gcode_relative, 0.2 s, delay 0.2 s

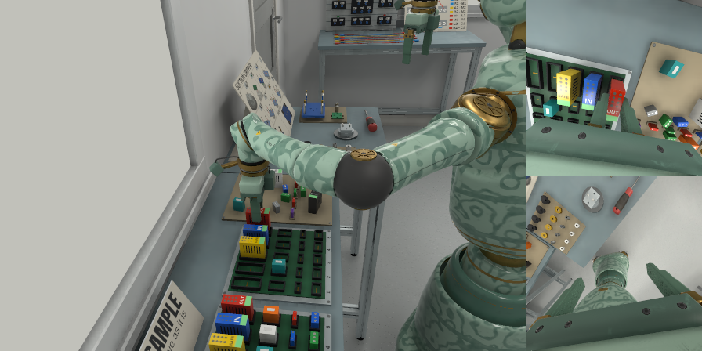R 393 -122 304, 0 0 -100, 0 -100 0, 110. L 437 520 66, 0 0 -100, 58 -81 0, 21. Base. Camera -103 999 621, 62 -58 -53, -71 -70 -6

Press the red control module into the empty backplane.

T2 G91 G1 X-0.6 Y0.4 Z-2.9 A0.0 B0.0 C0.0 S0.0
